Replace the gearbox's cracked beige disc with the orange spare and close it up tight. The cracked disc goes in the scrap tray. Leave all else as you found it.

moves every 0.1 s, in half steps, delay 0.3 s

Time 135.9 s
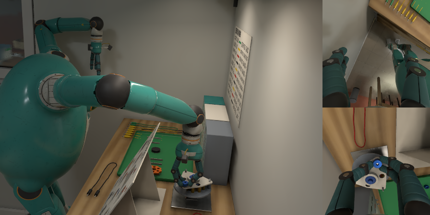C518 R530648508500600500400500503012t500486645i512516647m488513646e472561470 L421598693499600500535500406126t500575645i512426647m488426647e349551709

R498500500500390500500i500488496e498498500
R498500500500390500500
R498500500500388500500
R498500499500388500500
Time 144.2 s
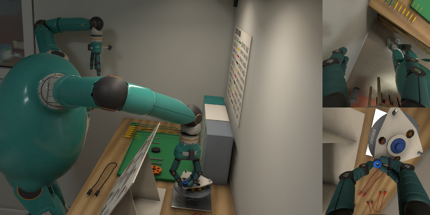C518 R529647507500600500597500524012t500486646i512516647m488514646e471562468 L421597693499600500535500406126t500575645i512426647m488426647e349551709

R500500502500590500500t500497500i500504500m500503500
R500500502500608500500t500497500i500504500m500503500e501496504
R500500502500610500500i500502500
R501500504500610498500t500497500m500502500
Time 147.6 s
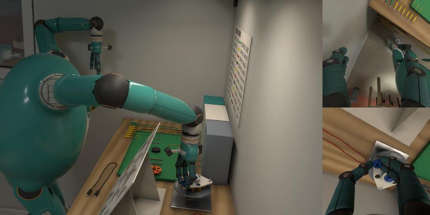C518 R530647507500600500462500592014t500484647i512516647m488515648e471561469 L421597693499600500535500406126t500575645i512426647m488426647e349551709

R500500502500384500500t500508497e501498504
R499500502500382500500t500509496i500493497m500494497
R499500504500380500500t500510496m500493497
R499500502500382500500i500492497
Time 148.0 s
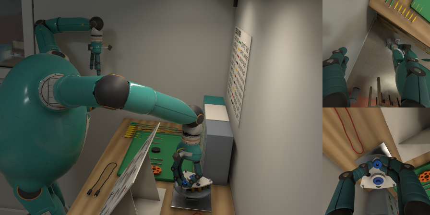C518 R530648508500600500408500539013t500485645i512516647m488514647e472561469 L421597693499600500535500406126t500575645i512426647m488426647e349551709

R499498502500382500500
R498498500500382500500
R498500500500382500500e498498500
R498500500500382500500
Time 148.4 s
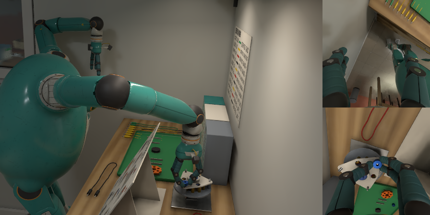C518 R530647508500600500412500453012t500485645i512515646m488514646e472562469 L421597693499600500535500406126t500575645i512426647m488426647e349551709

R498498500500382500500
R498500499500382500500
R498500499500382498500e496498499
R498498499500382498500
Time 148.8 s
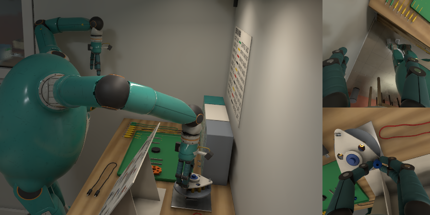C518 R530647508500600500480500402012t500485645i512515646m488514646e472562469 L421597693499600500535500406126t500575645i512426647m488426647e349551709

R498498499500384500500
R500498498500392500500
R500498498500402500500
R499496496498406500500
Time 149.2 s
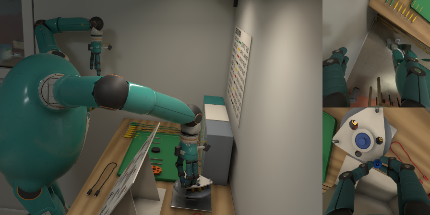C518 R529647508500600500563500422012t500485645i512515646m488514646e471562469 L421597693499600500535500406126t500575645i512426647m488426647e349551709

R499496496498410500500e499494504
R500496498500424500500
R502496500500444500500
R500500498500468500500
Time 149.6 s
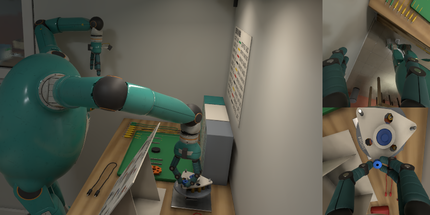C518 R529647508500600499599500483012t500485645i512515646m488514646e471562468 L421597693499600500535500406126t500575645i512426647m488426647e349551709

hold
hold
R501482504500502500500
R502468510500508500500
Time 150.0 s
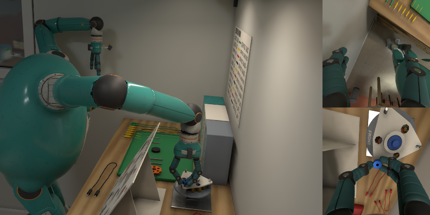C518 R529646507501600500599499510012t500485645i512515646m488514646e470561468 L421597693499600500535500406126t500575645i512426647m488426647e349551709

R501474531500524500500
R501488555500542502500
R497492585500562502500
R492496607500578500500
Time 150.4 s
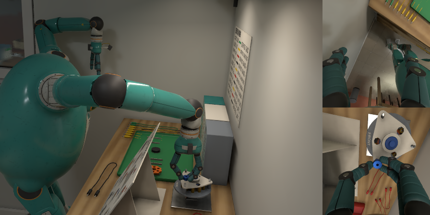C518 R529642510501600500600499502012t500485645i512515646m488514646e471561469 L421597693499600500535500406126t500575645i512426647m488426647e349551709

R489500620500586498500e556494557
R488504622500590500500e558494564
R486506623502592500500e558496573
R485510621500594500500
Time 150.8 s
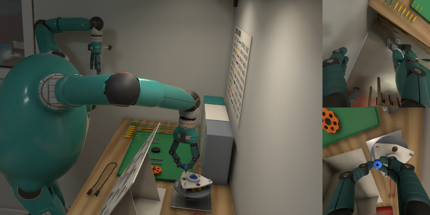C518 R528641532500600500587500450012t500485645i512515646m488514646e481560478 L421597693499600500535500406126t500575645i512426647m488426647e349551709

R486510623500594500500
R484514623502594500500
R483518621501592498500e542502599
R483524619501592498500e537504604
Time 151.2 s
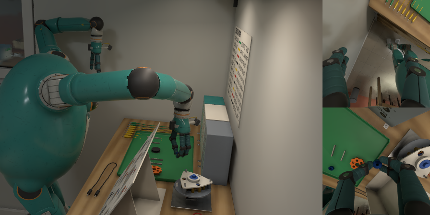C518 R524643559500600499535499406012t500485645i512515646m488514646e493560495 L421597693499600500535500406126t500575645i512426647m488426647e349551709

R482530617502594500500e530510608
R481542611500592500500
R483546601501586498500
R484558580502578500500
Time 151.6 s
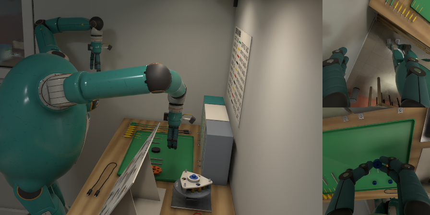C518 R520649585500600500466499406012t500485645i512515646m488514646e502562518 L421598693499600500535500406126t500575645i512426647m488426647e349551709

R490562552502562500500
R494560526500546500500t500511495m500494498
R496546509500524500500
R499530502501508498500
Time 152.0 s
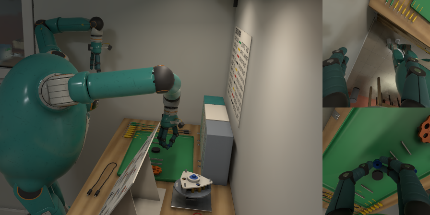C518 R517660603500600500421500439012t500485645i512515646m488514646e504569537 L421597694499600500535500406126t500575645i512426647m488426647e349551709

R500514500
hold
hold
Rt500507497i500494498m500494498
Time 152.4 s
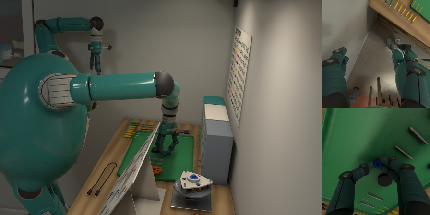C518 R516668604500600500414500448012t500486645i512515646m488515646e504573539 L421597693499600500535500406126t500575645i512426647m488426647e349551709

Rt500502499i500498499m500498499
Rt500499500i500501500m500501500
Rt500498500i500502500m500502500
Rt500497500i500503500m500503500
Rt500496500i500504500m500504500
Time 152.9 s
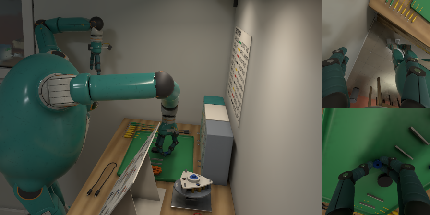C518 R516668604501600500414500448014t500485645i512516646m488515647e504573539 L421597693499600500535500406126t500575645i512426647m488426647e349551709

Rt500487500i500512500m500512500
Rt500483500i500515500m500516500
hold
Rt500492500
